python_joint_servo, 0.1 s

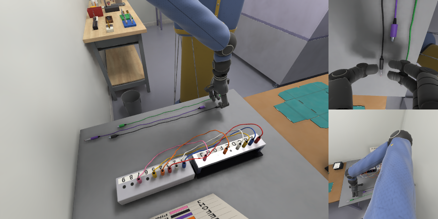R joints 98 5 -128 117 -43 -6 -13, 503 118 40, -8 15 -99, -89 -47 0, 21, tips 0 -23 159, 15 21 160, -15 21 160. Torso joints 794. Base. Camera 1154 -40 652, -66 -17 -73, -19 98 -5
arm.servo_j([1.715, 0.089, -2.241, 2.037, -0.747, -0.109, -0.227])
arm.gripper.move(0.021)
arm.move_thumb(0.000, -0.023, 0.159)
arm.move_index(0.015, 0.021, 0.160)
arm.move_middle(-0.015, 0.021, 0.160)
torso.move(0.794)
base.move(0.000, 0.000, 0.000)

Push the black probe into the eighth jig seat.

arm.servo_j([1.712, 0.087, -2.243, 2.032, -0.745, -0.108, -0.234])
arm.gripper.move(0.022)
